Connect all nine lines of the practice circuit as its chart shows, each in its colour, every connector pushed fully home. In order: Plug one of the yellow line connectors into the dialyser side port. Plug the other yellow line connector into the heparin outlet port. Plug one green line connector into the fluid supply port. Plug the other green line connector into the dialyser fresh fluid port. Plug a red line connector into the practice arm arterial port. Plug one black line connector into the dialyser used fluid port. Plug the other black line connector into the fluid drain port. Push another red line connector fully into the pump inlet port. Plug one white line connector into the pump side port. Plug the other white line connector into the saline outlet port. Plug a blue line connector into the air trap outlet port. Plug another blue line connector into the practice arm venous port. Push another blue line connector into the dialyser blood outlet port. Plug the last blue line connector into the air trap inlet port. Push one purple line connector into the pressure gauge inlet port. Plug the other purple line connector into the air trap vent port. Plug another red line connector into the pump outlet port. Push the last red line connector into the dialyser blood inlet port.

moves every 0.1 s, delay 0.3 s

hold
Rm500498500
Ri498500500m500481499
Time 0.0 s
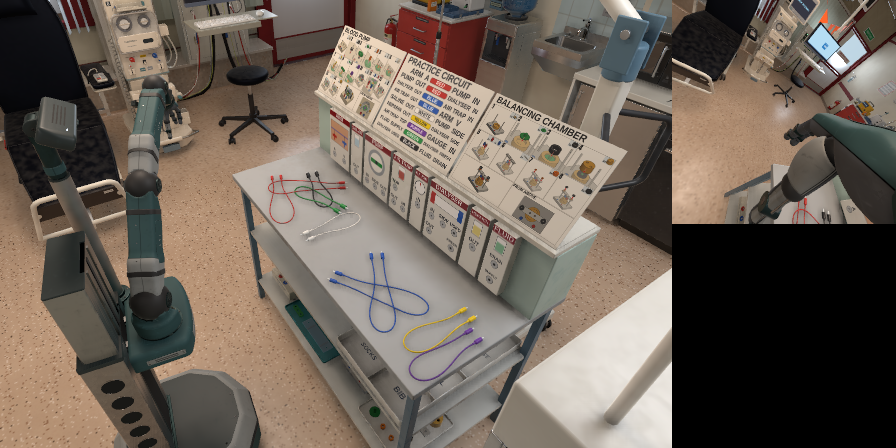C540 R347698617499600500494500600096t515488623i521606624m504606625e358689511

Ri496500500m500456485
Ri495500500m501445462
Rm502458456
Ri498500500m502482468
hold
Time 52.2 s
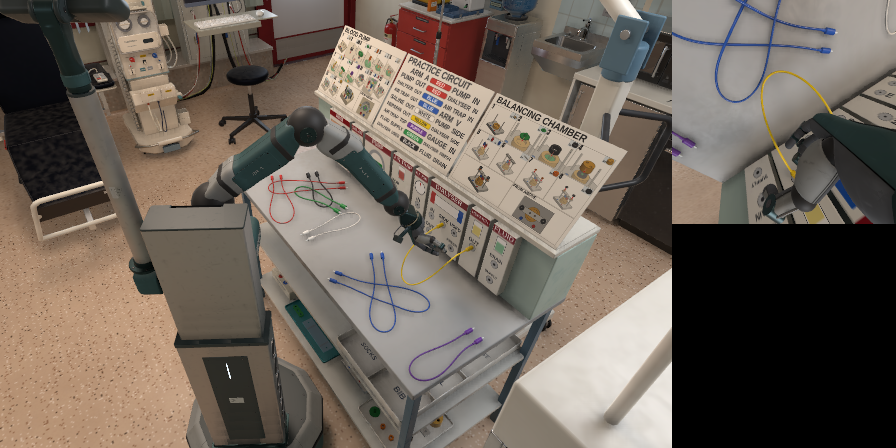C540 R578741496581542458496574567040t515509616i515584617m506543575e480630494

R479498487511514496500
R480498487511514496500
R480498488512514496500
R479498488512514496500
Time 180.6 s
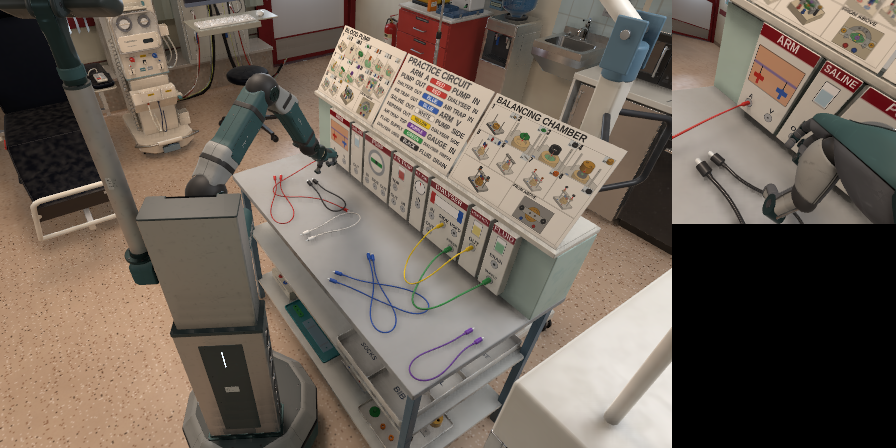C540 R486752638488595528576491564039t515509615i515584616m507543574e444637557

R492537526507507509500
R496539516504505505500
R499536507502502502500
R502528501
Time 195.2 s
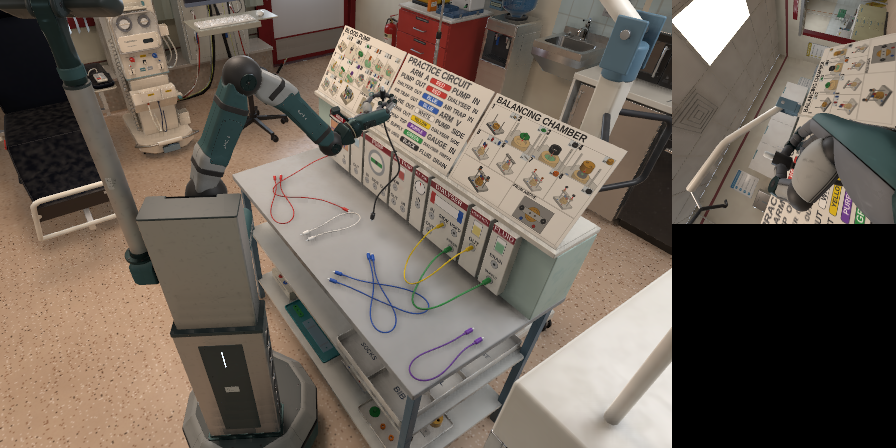C540 R536646577530453583594501466004t517532607i519557608m506545562e441609515

hold
hold
hold
hold
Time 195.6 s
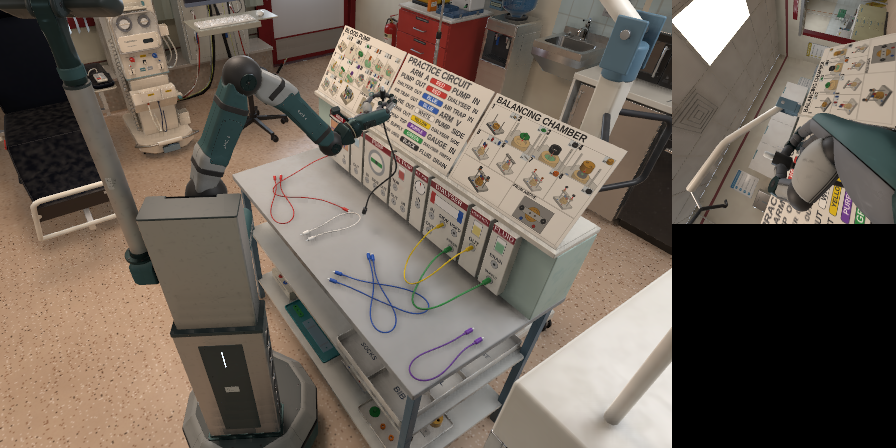C540 R536646577530453583594501466004t517532607i519557608m506545562e441609515

R501508499
R503517497500501500500
R505523493
R507526488501502501500
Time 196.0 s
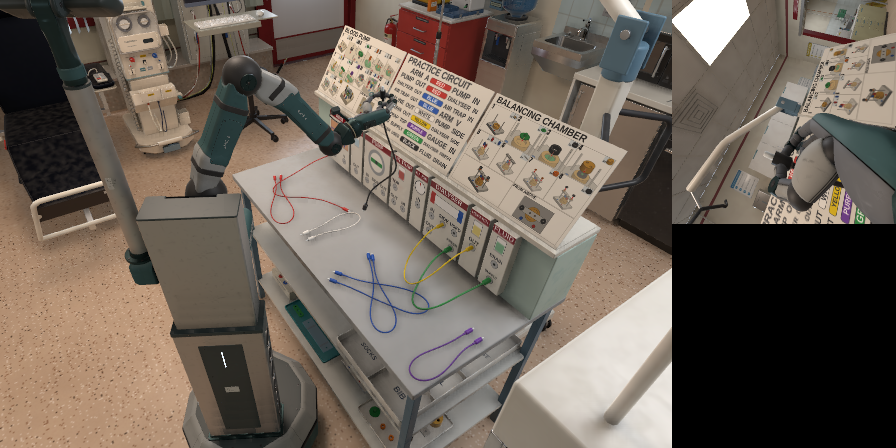C540 R536648577531453583594501466004t517532607i519557608m506545562e442609516

R508532482502502502500
R509537477503503502500
R510540471504504503500
R511540466505504504500
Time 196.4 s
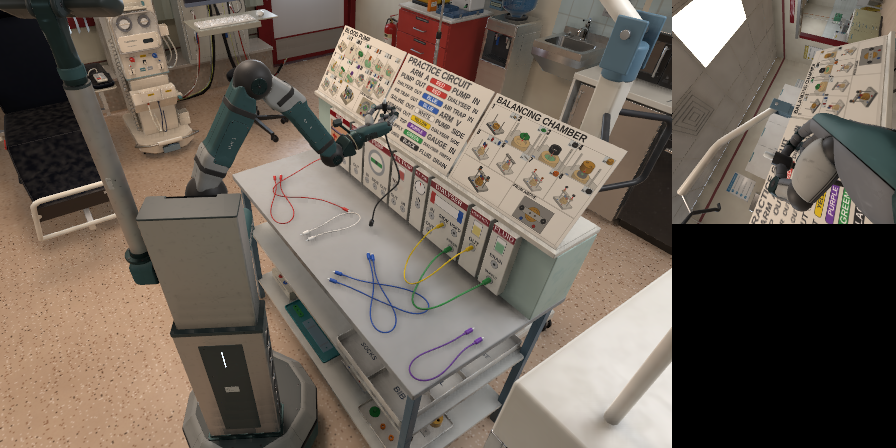C540 R539660571534452581593504463004t517532607i519557608m506545562e449614518

R512536460505505506500
R513532457505506508500
R513531456504506510500
R514531456504507511500
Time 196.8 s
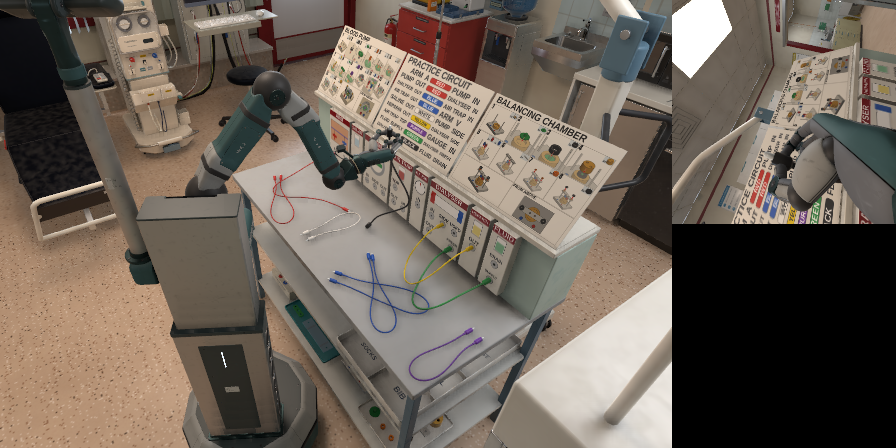C540 R545676556543449575589513457004t517532607i519557608m506545562e460621518

R515531458503507513500
R516530460502507515500
R517529463500507517500
R516528466499507517500
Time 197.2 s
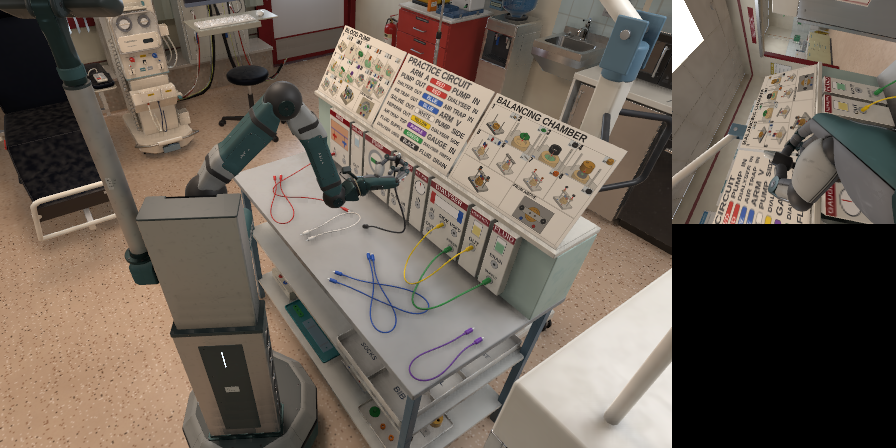C540 R550688540556453568583528451004t517532607i519557608m506545562e467625512

R515528470497506518500
R514529474495505518500
R515530479494504518500
R517530483492503517500
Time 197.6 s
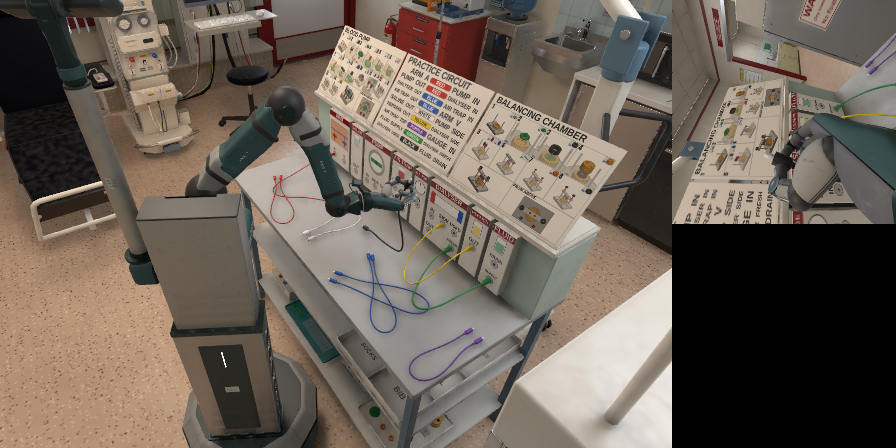C540 R558701526572470563568546443004t517532607i519557608m506545562e468625507

R518530487490501517500
R518530490489500517500
R518529494489498516500
R518527497488497515500
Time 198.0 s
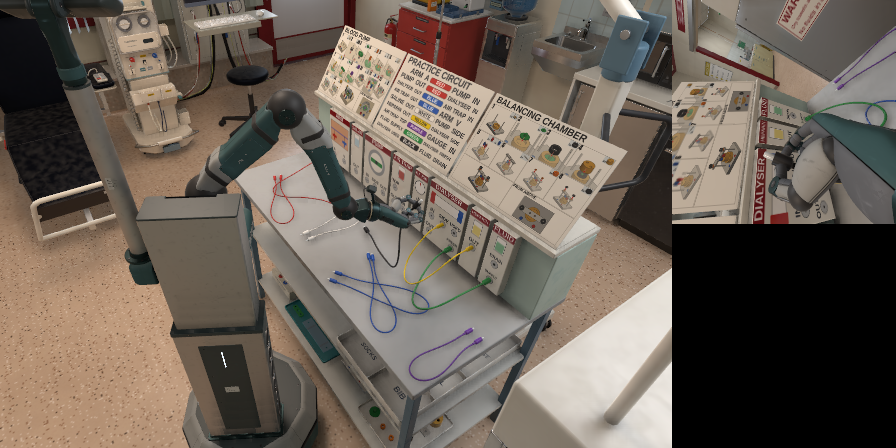C540 R565715520579496562554554435004t517532607i519557608m506545562e469626504

R518527499488495515500
R518525501489494514500
R514521501491495511500
R510516500493496508500
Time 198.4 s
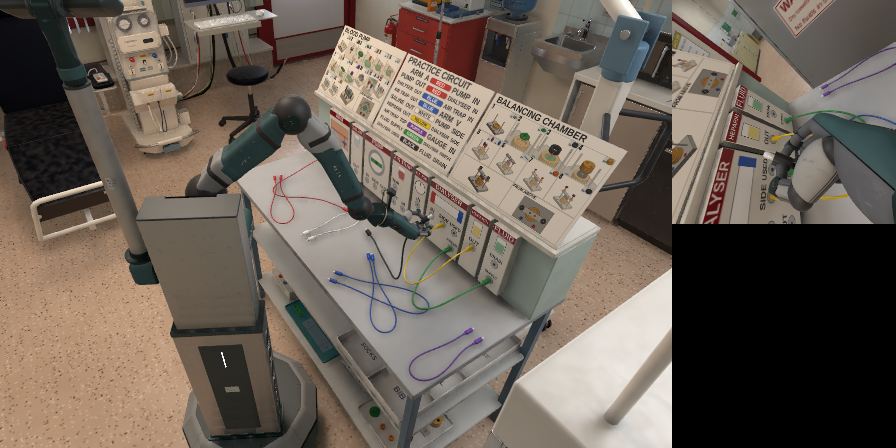C540 R574730519572527564544553428004t517532607i519557608m506545562e473630503

R508512500495497506500
R507508500496497504500
R504504500
R501501500499499501500
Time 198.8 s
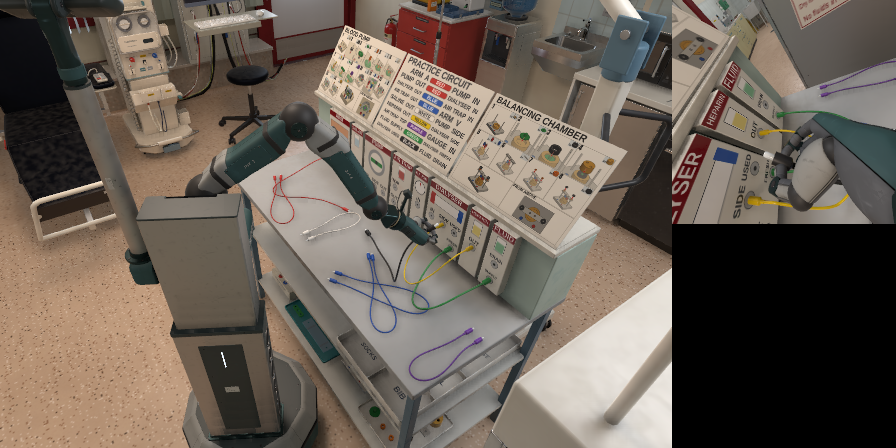C540 R578737519565540564543551425004t517532607i519557608m506545562e476634503

hold
hold
R506507503496497505500
R512513506492493509500
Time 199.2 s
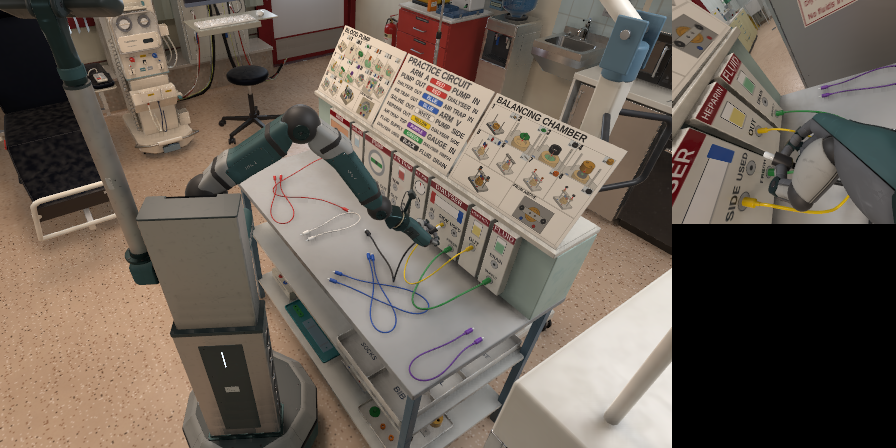C540 R579738520563543565543550425004t517532607i519557608m506545562e477635503

R515516509491491512500
R515515510491490512500
R515514510491489512500
R515514510491489512500
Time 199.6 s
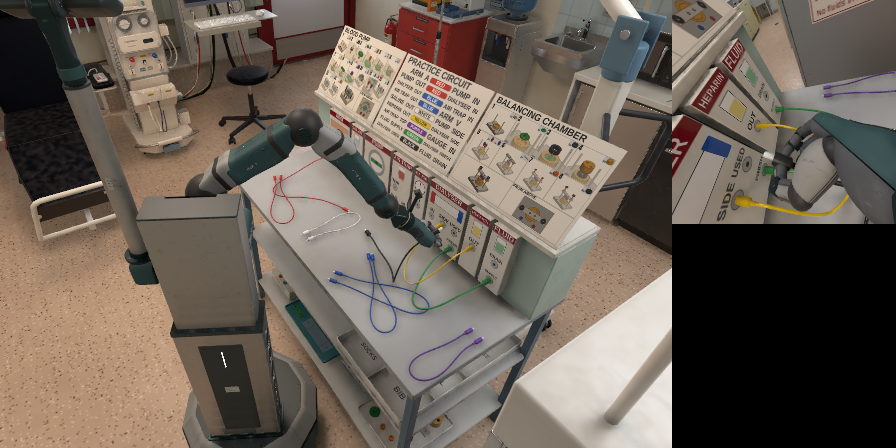C540 R584744522550557565544548424004t517532607i519557608m506545562e480639504

R515514509492489512500
R514514507493489511500
R511511505494491509500
R508508503496494507500
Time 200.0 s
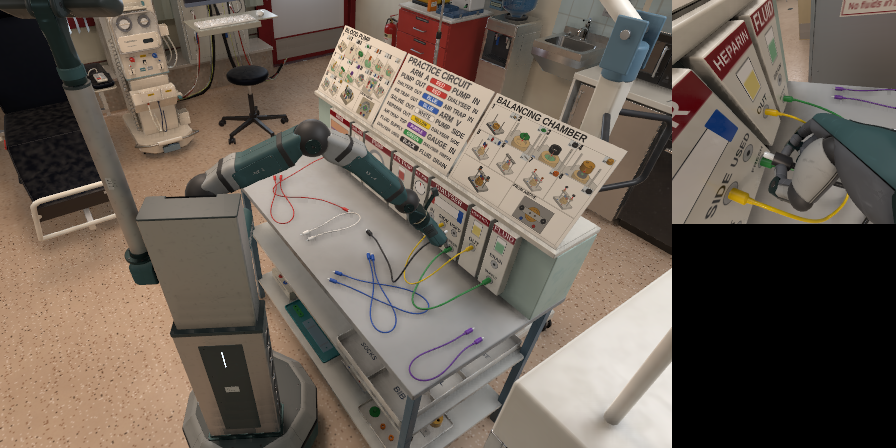C540 R588750526531571563548546425004t517532607i519557608m506545562e485649506

R504504502498497503500
hold
hold
R500499499500500500500
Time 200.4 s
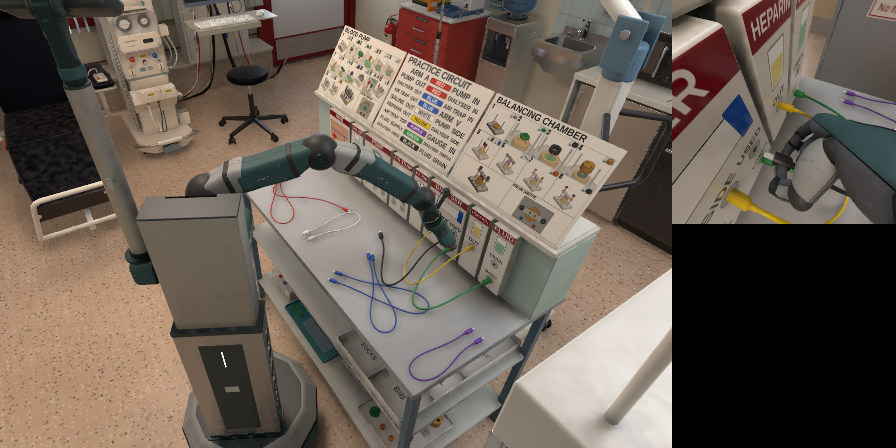C540 R592754528517578561550546427004t517532607i519557608m506545562e489658506

hold
R500500500
hold
hold
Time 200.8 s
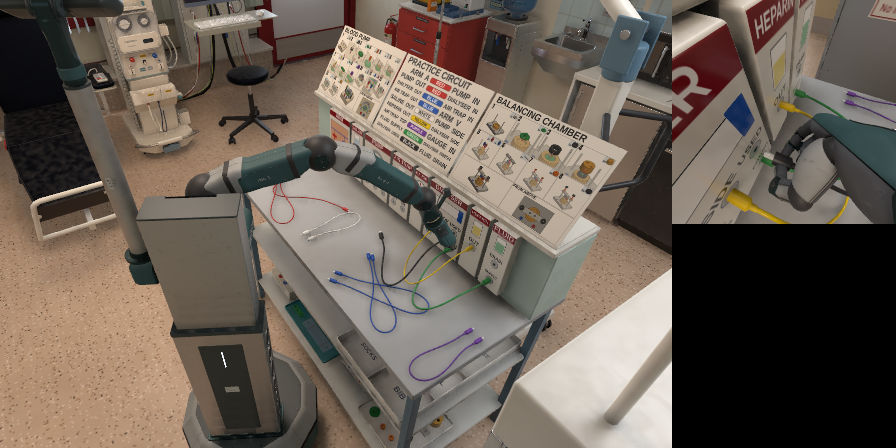C540 R592754528517578561550546427004t517532607i519557608m506545562e489658506

R499500500t503517490
hold
R499499500
hold
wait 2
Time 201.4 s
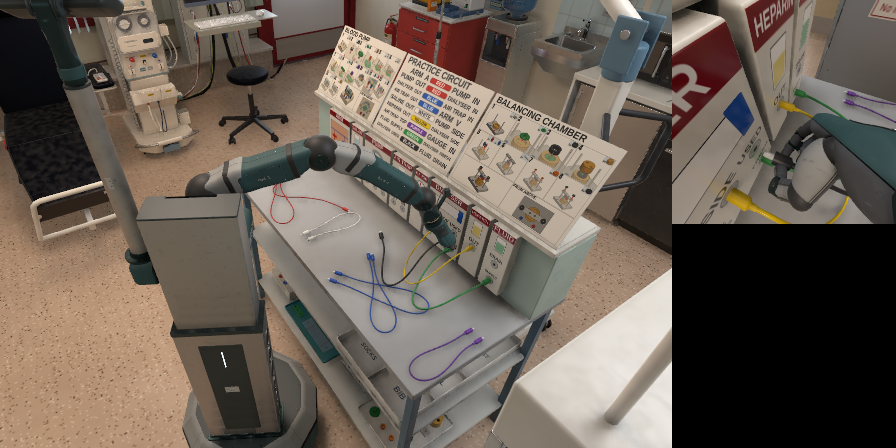C540 R591754528517577561550546427004t517532607i519557608m506545562e489658506

R502500501
R503501502
R504501502
R504500502
R504501502
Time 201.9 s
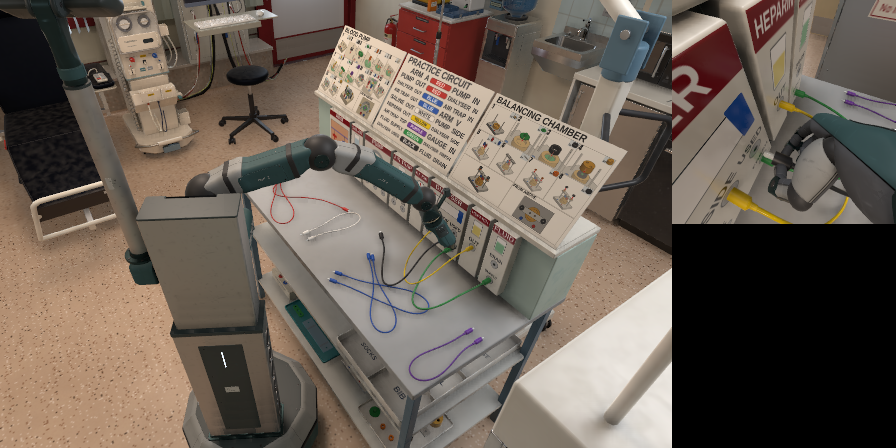C540 R592754528517577561550546427004t517532607i519557608m506545562e489659507

R504501502
R504500502
R504499502
R504499503
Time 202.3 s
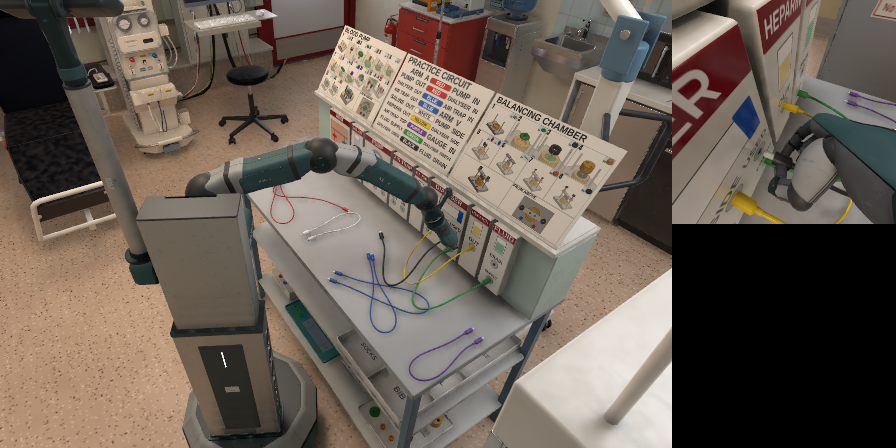C540 R594755529517577561550547427004t517532607i519557608m506545562e490661507

R503499503
R502499502500500500500
hold
hold
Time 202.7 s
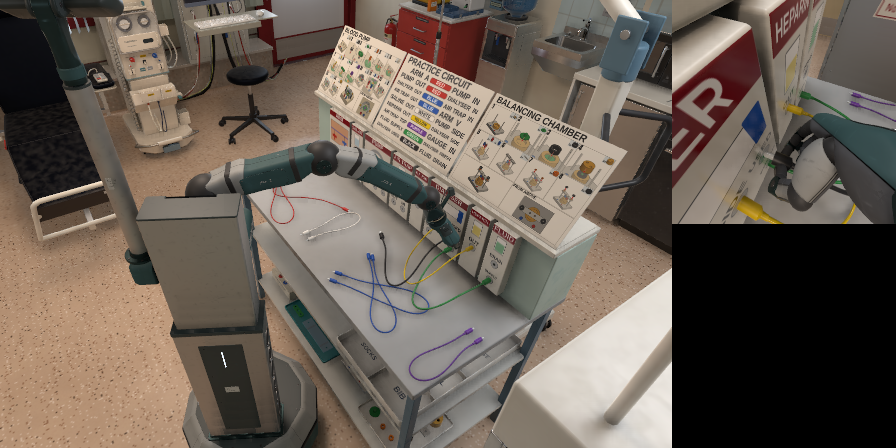C540 R595755530516577561550547427004t517532607i519558608m506545562e490663507

R500499501
hold
R500498501
R501497501
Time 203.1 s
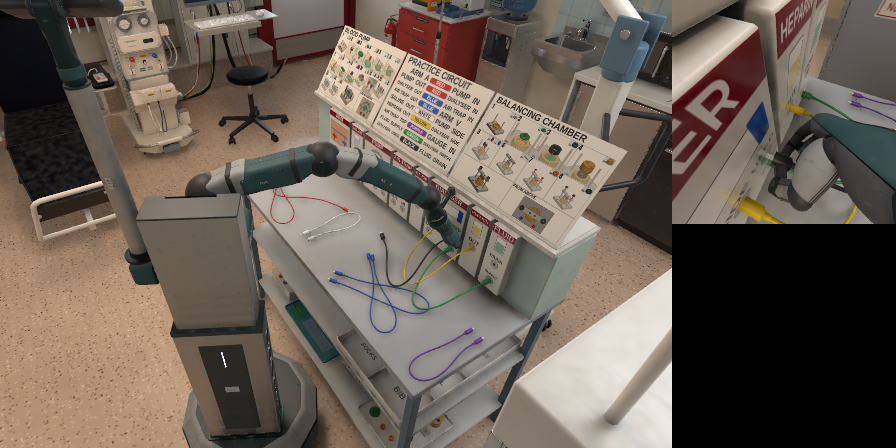C540 R595754530516577561550547427004t517532607i519558608m506545562e490663508

R501496502
R501495503
R501493504
R502493505
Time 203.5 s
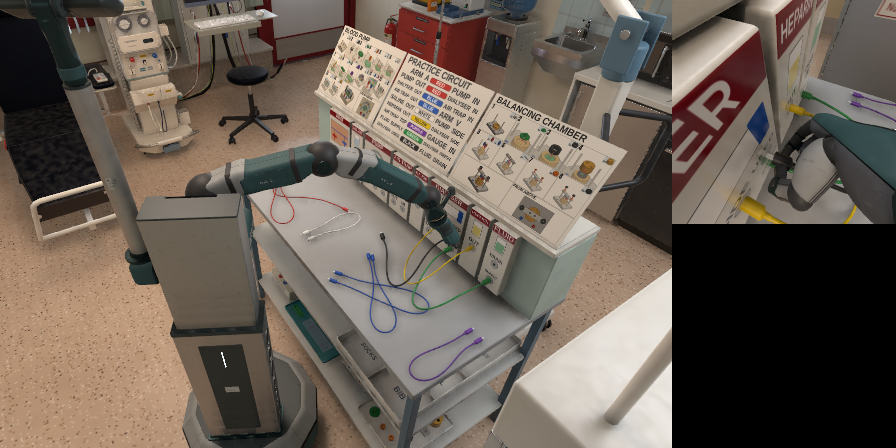C540 R595754530516577561550547427004t517532607i519558608m506545562e490663508

R504494506
R505495506
R506495507
R507495507500499499500
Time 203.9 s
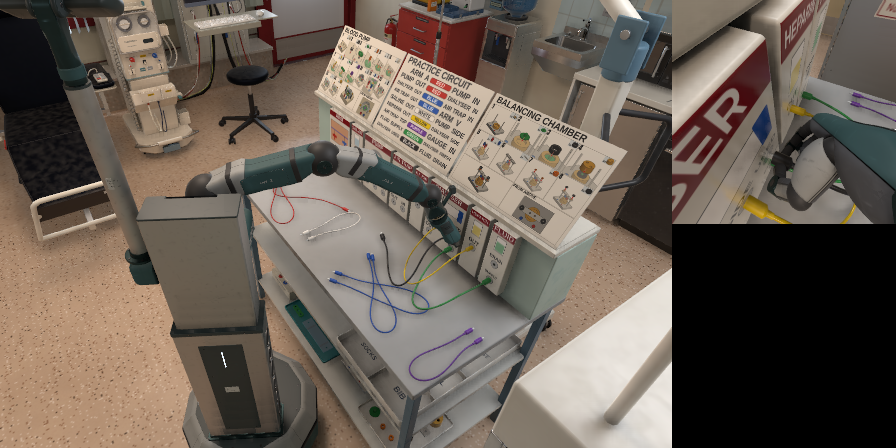C540 R596753531516577561550548427004t518532607i518558609m506545562e490664508

R507495507t502517489
R506495506
R504495505
hold
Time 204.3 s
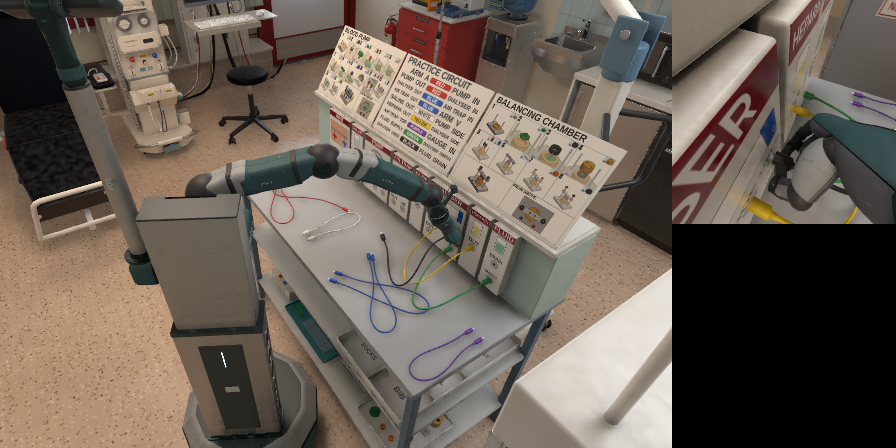C540 R597753532516577562549548427004t518533606i518559609m506545562e491666508

hold
R503495504500500499500t502511495i503485492
R502495503t501503499i501496499
R501495503t500498500i500501500
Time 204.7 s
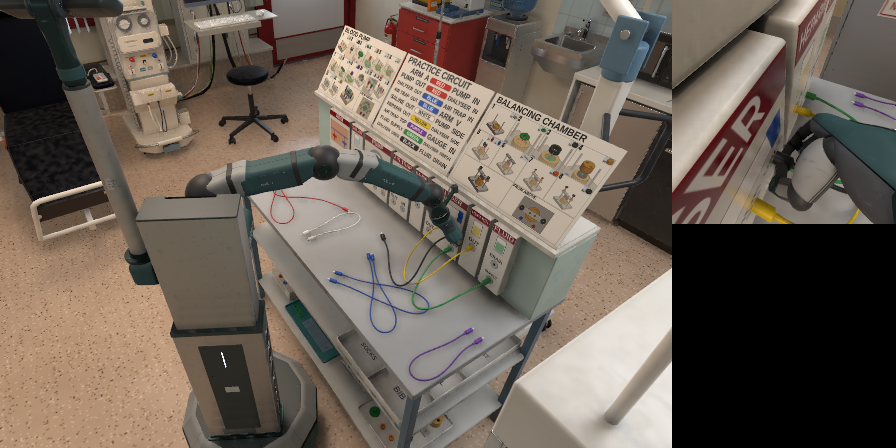C540 R597753532516577562549548427004t517534606i518559609m506545562e491667509

R500496502t500496500i500502500
Rt500493500i500506498m500500501
R499499498t499491500i499510497m500499506
Ri499509496m500500507
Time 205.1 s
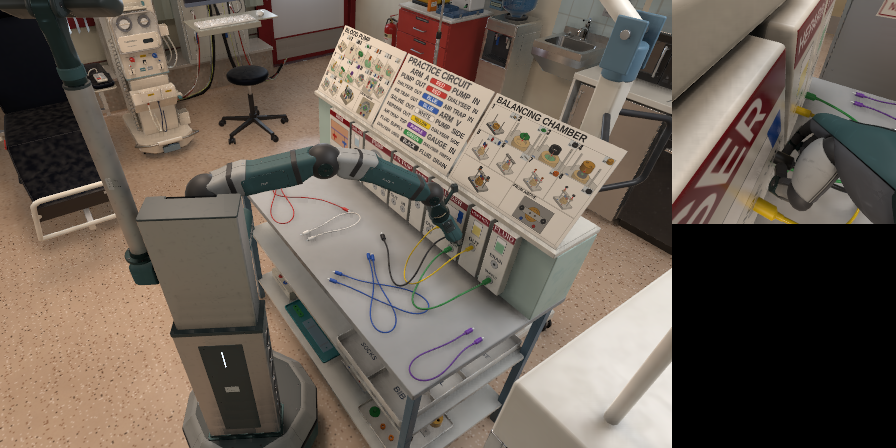C540 R597753533516577562550548427009t517531606i517564610m506545562e491665509

R499500497500500501500i499505498m500500506
Ri500499500m500500506
Ri500498501m500499505
R500499499
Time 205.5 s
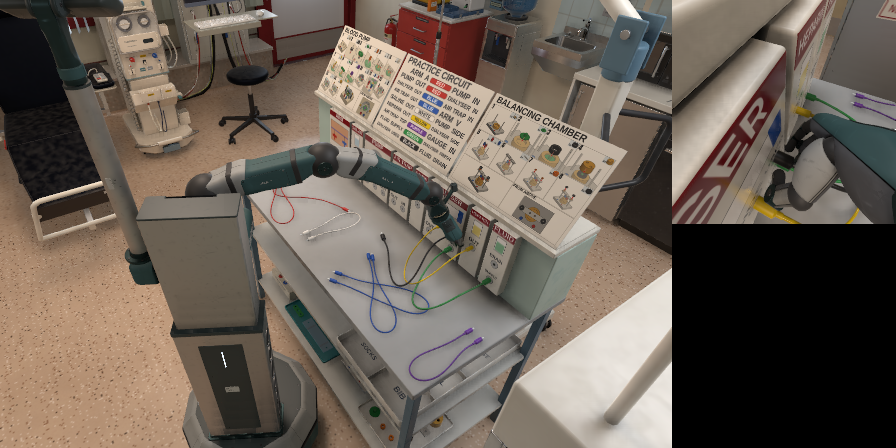C540 R597752533516577562550548427021t517523606i517573607m506544569e491665508

R497494495500501500500
R492489490
R483486486500502500500
R475485483500502500500
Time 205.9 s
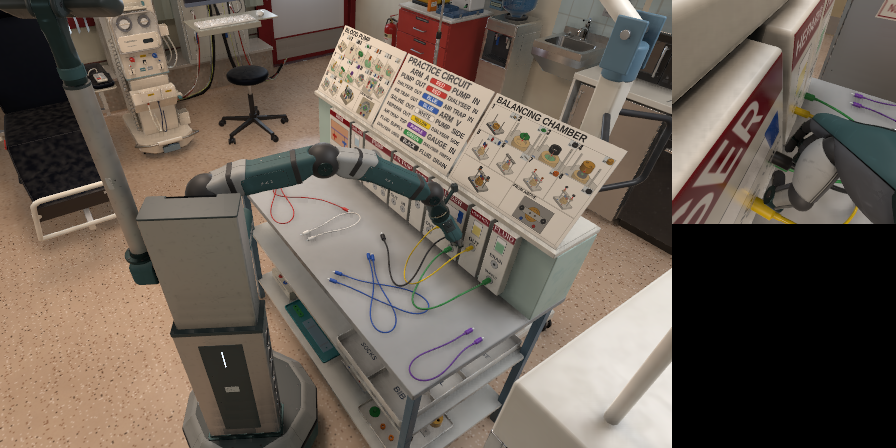C540 R596751531517577562549548427020t516523606i517571607m506543574e490664508

R466484481500502499500
R459485481499500499500
R455487492498496498500
R455490505497491496500
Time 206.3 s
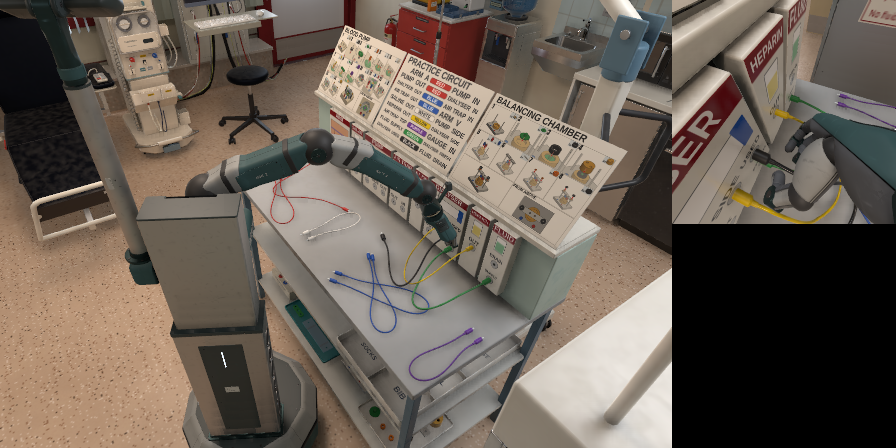C540 R587745524519577561547547426020t516523606i517571607m506543574e485648505

R457495515495488494500
R460499520495486493500
R461500521495485493500
R462499522495485493500
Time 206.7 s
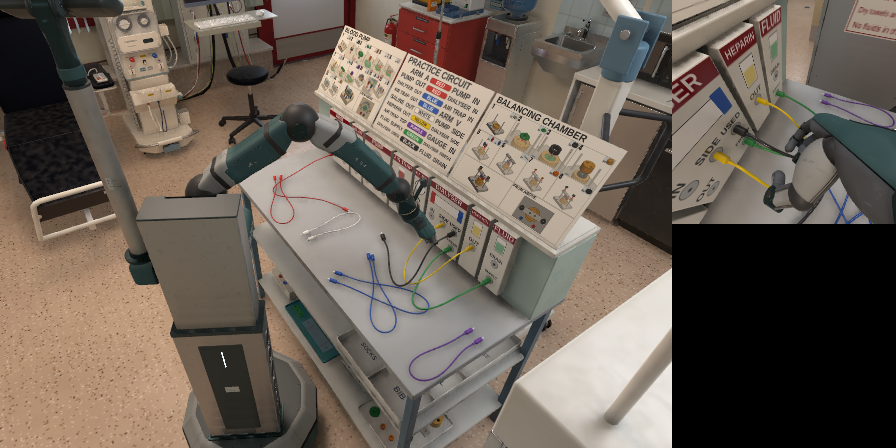C540 R568741524518578560558541429020t516523606i517571607m506543574e474631504

R463500523495485493500
R463501524495485493500
R465501523495486494500
R470500521496488494500
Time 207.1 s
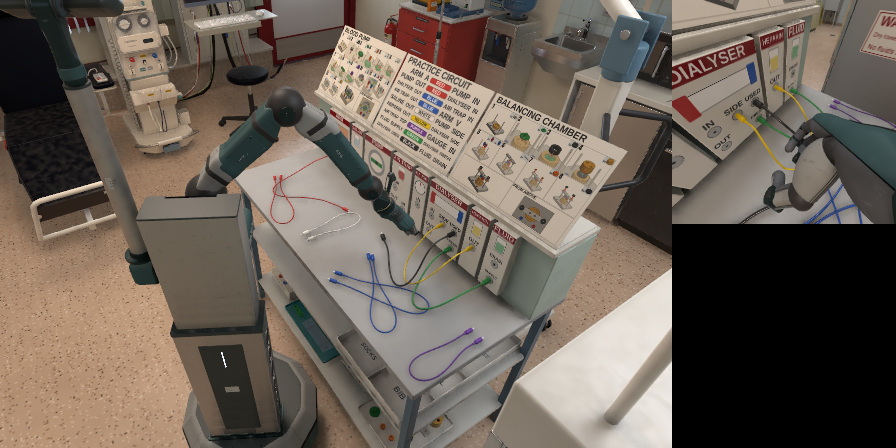C540 R551741533514581557576528442020t516523606i517571607m506543574e466624508

R482500514498493497500
R493500507499497499500
R499501503
hold
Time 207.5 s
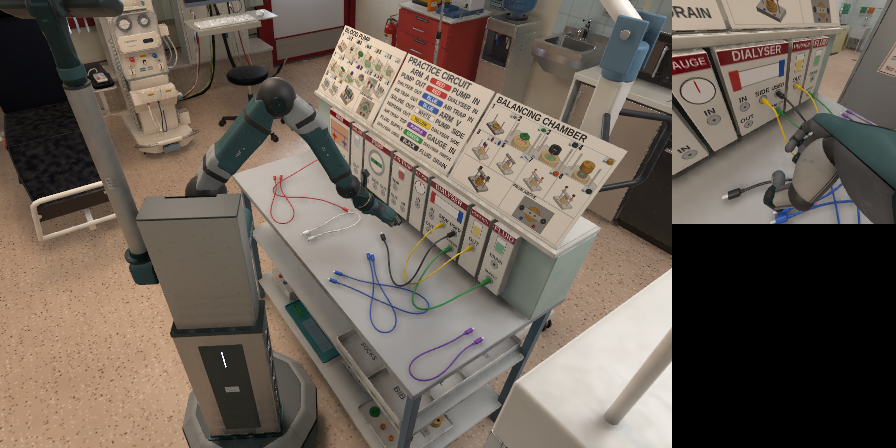C540 R539741540512583554587518454020t516523606i517571607m506543574e461620510

hold
hold
R500500501 B499500502
B497500511
B494500525
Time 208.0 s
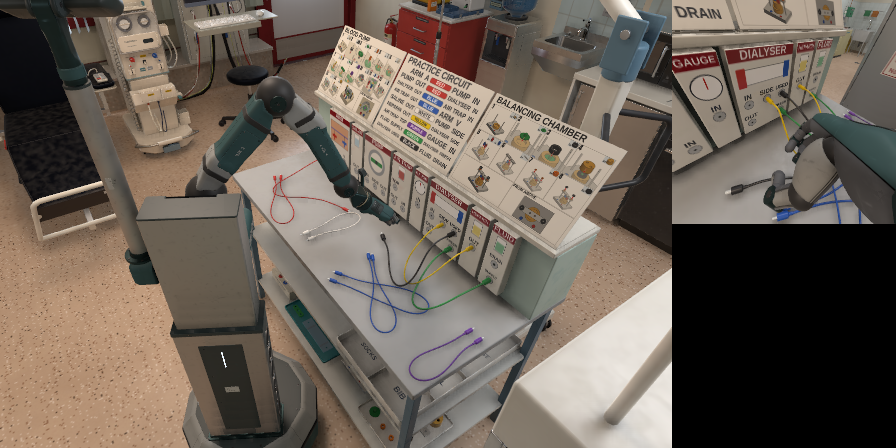C540 R539742541511583554587518455020t516523606i517571607m506543574e461620511

B490500539
R499499500 B487499550
B485499560
R499500501500500500500 B483499567
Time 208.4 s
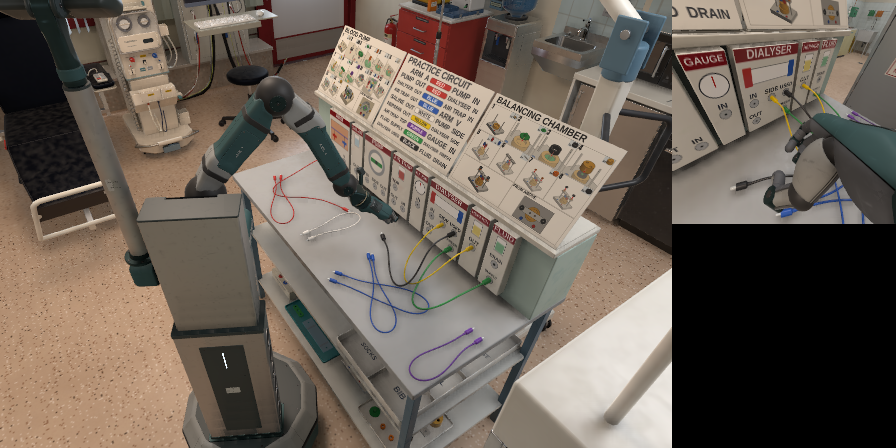C540 R535742547508583555590518460020t516523606i517571607m506543574e460620512

B481499572
B480499576
B480499578
B480499576
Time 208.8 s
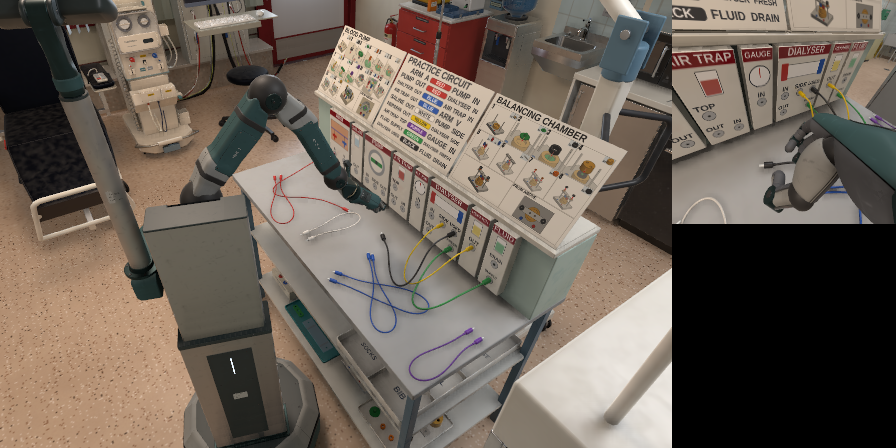C540 R523742561498583555595518476020t516523606i517571607m506543574e454620514

B482499571
B483499565
B486499556
R500500500 B488499546
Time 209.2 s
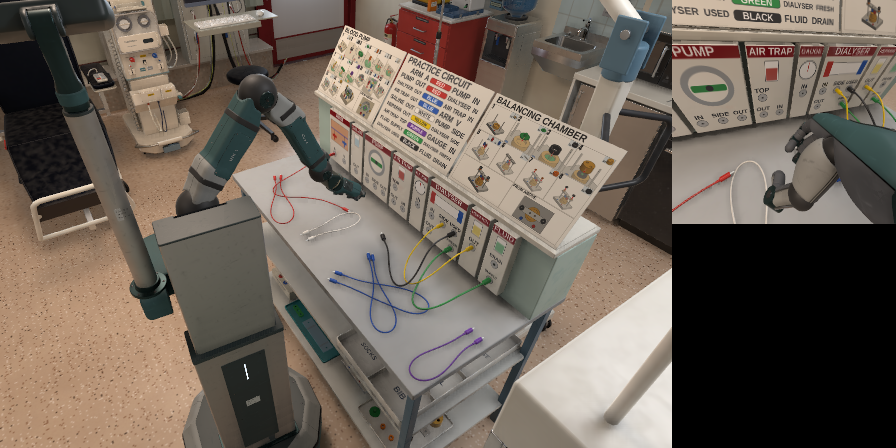C540 R502742577485583553598518500020t516523606i517571607m506543574e447620515

B491499533
B494500520
R501500500 B497500507
B492500498
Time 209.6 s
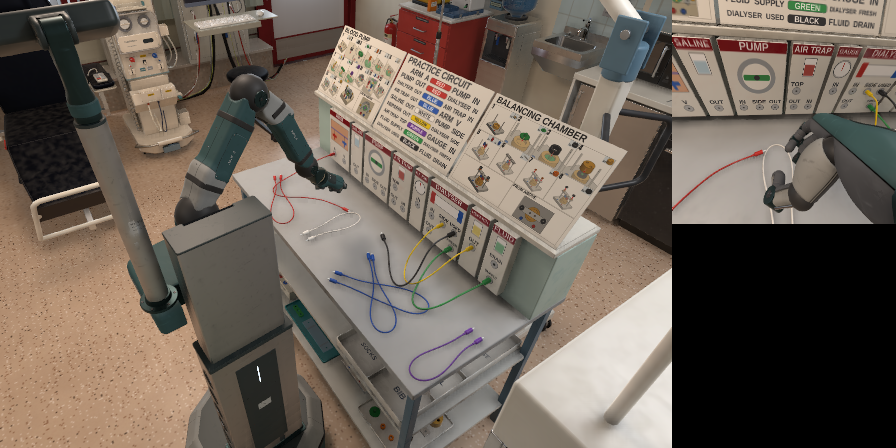C540 R489742584478583551597518513020t516523606i517571607m506543574e443620514

B480500492
B465500488
B453500484
B445501481
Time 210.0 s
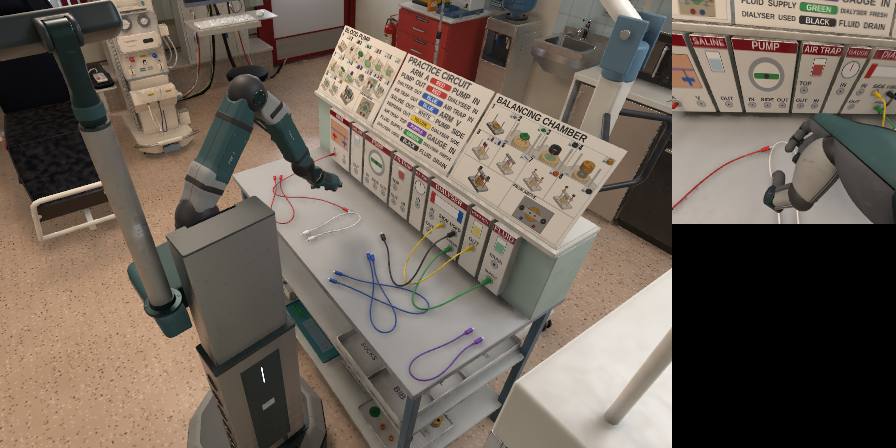C540 R489742583477584550597517515020t516523606i517571607m506543574e446620511

B440501479
R500500500 B437501479
B439501480
B444501481
